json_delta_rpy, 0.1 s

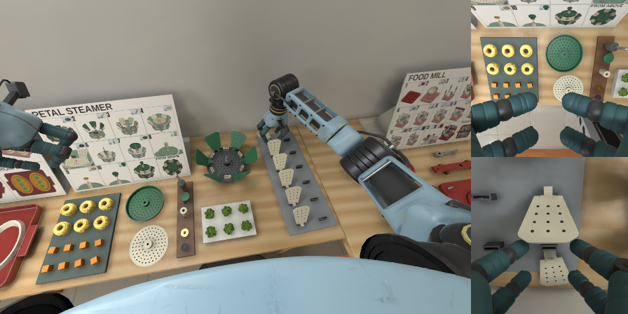R 564 -224 69, 0 0 -100, -5 100 0, 40, tips 18 -28 131, 19 28 131, -19 28 131, -19 -28 131. L 368 323 322, 0 0 -100, 0 -100 0, 19, tips 19 18 109, 19 -18 109, -19 -18 109, -19 18 109. Base. Head -9 57. Camera 123 -10 638, 53 -8 -84, -15 -99 0

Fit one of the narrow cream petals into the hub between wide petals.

{"right": {"position": {"x": -5.6, "y": -4.2, "z": 10.7}}, "left": {"grip": 0.18}}
